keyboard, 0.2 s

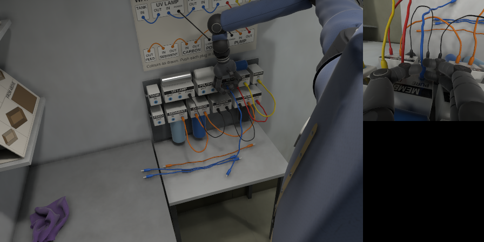R 164 820 1302, 15 99 8, -96 16 -24, 2, tips 0 -15 159, 15 7 162, -15 12 160. Base. Camera 1883, -6 61 79, 100 9 0

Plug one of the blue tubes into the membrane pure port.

> a1 w4 x2 thumb 0 1 0 middle 0 -1 0
